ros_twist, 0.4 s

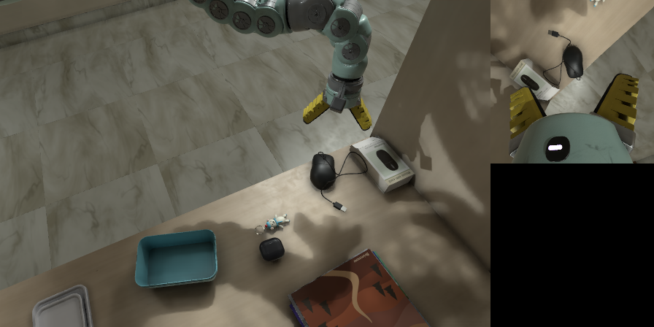R 507 -314 195, -11 -17 -98, -81 59 -1, 87. Camera 145 -676 747, 20 53 -83, 91 -41 -4

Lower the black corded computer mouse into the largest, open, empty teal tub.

twist: {linear: {x: 0.000, y: 0.000, z: -0.087}, angular: {x: 0.00, y: 0.00, z: 0.00}}
gripper: {position: 0.087}
